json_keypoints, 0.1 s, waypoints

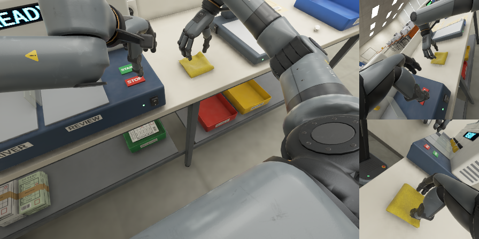R 600 -366 860, -5 -3 -100, -2 100 -3, 54, tips 17 12 123, 27 82 125, 6 82 124, -16 82 121. L 485 -132 991, 13 -12 -98, -75 64 -17, 64, tips 17 -7 123, 27 -87 125, 6 -87 125, -13 -40 67. Head -28 56. Camera 113 -34 1273, 49 -26 -83, -47 -88 0
{"right": {"points": [606.8, -362.4, 979.5, 601.0, -402.5, 860.7, 599.6, -328.8, 858.8], "thumb": [16.7, 11.8, 123.2], "index": [26.7, 81.7, 124.8], "middle": [5.6, 82.4, 124.2], "ring": [-15.7, 81.7, 120.6]}, "left": {"points": [469.9, -117.6, 1108.8, 454.0, -105.1, 983.3, 516.7, -158.6, 998.0], "thumb": [17.2, -6.8, 123.3], "index": [27.2, -87.0, 125.0], "middle": [5.6, -87.0, 124.5], "ring": [-13.1, -40.0, 66.7]}, "head": [-0.489, 0.976]}

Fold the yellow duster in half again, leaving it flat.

{"right": {"points": [603.3, -361.9, 977.1, 600.6, -402.3, 858.3, 592.4, -329.3, 856.4], "thumb": [16.8, 11.6, 123.2], "index": [26.4, 82.0, 124.8], "middle": [5.6, 82.5, 124.2], "ring": [-15.7, 81.8, 120.6]}, "left": {"points": [470.4, -117.8, 1108.6, 454.1, -105.3, 983.2, 517.2, -158.5, 997.6], "thumb": [17.1, -6.2, 123.7], "index": [27.7, -87.1, 125.0], "middle": [5.6, -86.7, 124.5], "ring": [-13.3, -40.9, 66.3]}, "head": [-0.487, 0.975]}
